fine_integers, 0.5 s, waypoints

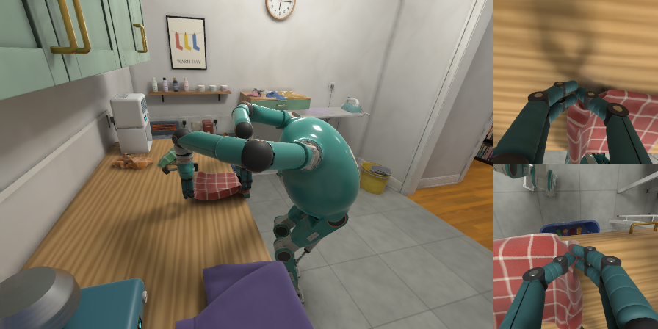R 304 270 937, -7 17 -98, -34 92 18, 0, tips 0 -9 146, 12 2 147, -12 3 148. L 520 350 932, 0 0 -100, 34 -94 0, 0, tips 0 9 146, 12 -5 148, -12 -5 146. Base. Camera 236 1059 1433, 7 -89 -44, -99 -10 3
30430,27005,93714,5378,-30449,-2796,0,0,-897,14590,1152,240,14728,-1151,262,14753,51972,35013,93232,30934,5455,5,0,0,886,14592,1151,-507,14761,-1152,-454,14633,0,0,0

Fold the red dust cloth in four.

30539,26626,94515,5388,-30465,-2682,0,0,1187,13453,1152,-1442,13849,-1151,-1417,13880,52151,34814,94003,30934,5460,-8,0,0,-1240,13432,1151,1332,13865,-1151,854,13992,-3,7,0
